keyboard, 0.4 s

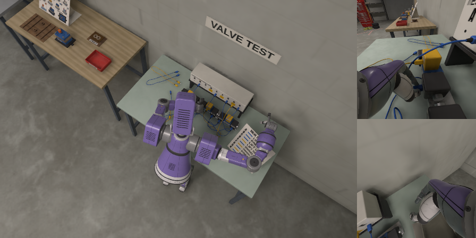R 681 1872 815, -40 79 47, 90 42 7, 14, tips 15 27 124, 15 68 125, 7 43 74, -10 40 66. L 177 2135 1098, 29 88 38, 91 -13 -39, 0, tips 13 -39 122, 15 -61 125, 7 -45 62, -10 -43 56. Base. Camera 2198, 2 91 41, 100 -2 0

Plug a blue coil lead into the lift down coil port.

L> a7 r2 s2 thumb -8 24 10 index -6 -29 13
